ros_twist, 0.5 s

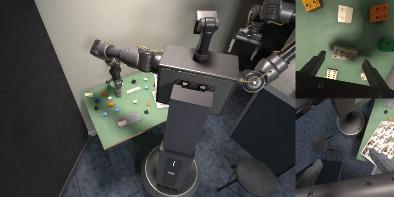R 266 -217 1377, -21 6 -98, 30 95 0, 110. L 323 584 796, 0 0 -100, 73 68 0, 86. Base. Camera -725 38 2022, 63 17 -76, 27 -96 1

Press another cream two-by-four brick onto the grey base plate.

right_twist: {linear: {x: 0.000, y: 0.000, z: 0.000}, angular: {x: 0.00, y: 0.00, z: 0.00}}
right_gripper: {position: 0.110}
left_twist: {linear: {x: -0.001, y: 0.002, z: -0.060}, angular: {x: 0.00, y: 0.00, z: 0.00}}
left_gripper: {position: 0.086}
cmd_vel: {linear: {x: 0.000, y: 0.000}, angular: {z: 0.000}}
